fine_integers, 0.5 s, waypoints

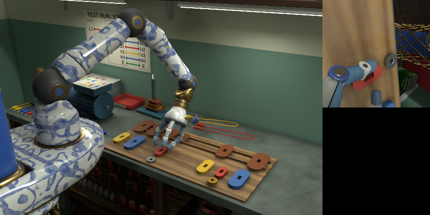R 383 -193 54, -60 -2 -80, -63 63 45, 80, tips 0 -8 147, 71 41 147, -47 28 146. Base. Camera -528 -857 693, 73 55 -39, 59 -81 -3
38311,-19272,5395,10905,-22849,-3362,8047,0,-794,14666,7135,4067,14710,-4719,2754,14626,0,0,0

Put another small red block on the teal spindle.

38084,-17949,2995,10818,-22863,-3432,8013,0,-747,14626,7055,4015,14676,-4748,2712,14627,2,-8,1
